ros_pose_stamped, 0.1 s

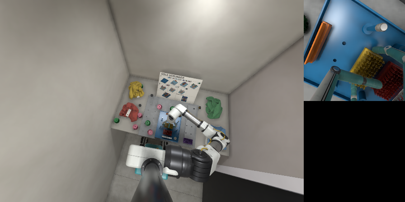R 346 -119 822, 0 0 -100, -100 7 0, 94, tips 0 53 154, 48 25 199, -46 25 200. Base. Camera 33 2 2033, 40 7 -92, 16 -99 0
pose: {position: {x: 0.3462, y: -0.1187, z: 0.8215}, orientation: {x: -0.684, y: 0.730, z: 0.000, w: 0.001}}
gripper: {position: 0.0944}
thumb: {thumb_x: 0.0000, thumb_y: 0.0532, thumb_z: 0.1540}
index: {index_x: 0.0484, index_y: 0.0251, index_z: 0.1994}
middle: {middle_x: -0.0465, middle_y: 0.0254, middle_z: 0.1997}
base: {forward: 0.0000, left: 0.0000, turn_left: 0.000}

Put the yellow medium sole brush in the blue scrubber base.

pose: {position: {x: 0.3462, y: -0.1195, z: 0.8235}, orientation: {x: -0.685, y: 0.729, z: -0.002, w: 0.001}}
gripper: {position: 0.0789}
thumb: {thumb_x: 0.0000, thumb_y: 0.0533, thumb_z: 0.1537}
index: {index_x: 0.0424, index_y: 0.0251, index_z: 0.1994}
middle: {middle_x: -0.0374, middle_y: 0.0242, middle_z: 0.1996}
base: {forward: 0.0001, left: -0.0001, turn_left: 0.000}
